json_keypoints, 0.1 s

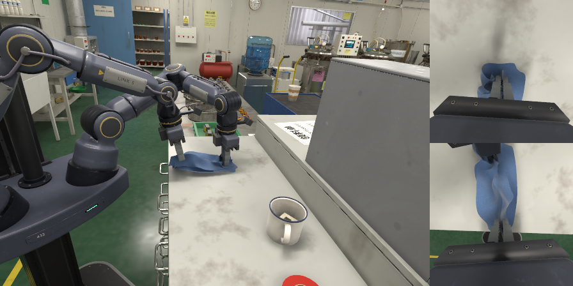R 311 313 62, 14 18 -97, 78 -62 0, 6. L 407 447 16, 3 4 -100, 83 -55 0, 3. Camera 790 -213 456, -50 75 -43, 82 57 6
{"right": {"points": [294.8, 292.0, 178.7, 301.2, 321.3, 61.8, 321.7, 305.0, 61.8]}, "left": {"points": [403.4, 442.0, 135.9, 416.2, 440.9, 16.0, 397.0, 453.7, 16.1]}}

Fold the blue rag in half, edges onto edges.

{"right": {"points": [292.2, 287.2, 191.4, 299.4, 316.7, 74.7, 318.5, 301.9, 74.7]}, "left": {"points": [403.7, 442.3, 133.2, 417.5, 440.3, 13.4, 396.1, 454.6, 13.4]}}
